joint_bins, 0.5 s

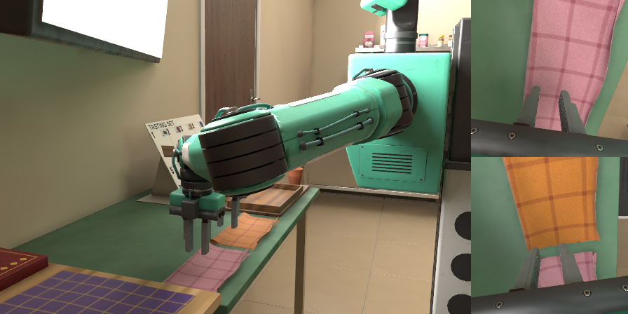R joints 74 -1 -90 96 -106 92 6, 431 148 58, 1 -1 -100, -100 -3 -1, 27. L joints 72 72 -88 128 75 -81 -31, 427 328 56, 2 -1 -100, -100 -2 -2, 27. Torso joints 551. Base. Camera -2 1183 423, 36 -91 -17, -93 -37 1

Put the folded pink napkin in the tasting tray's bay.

131 97 131 74 132 124 106 62 138 141 123 98 143 135 84 62 128 128 128 128
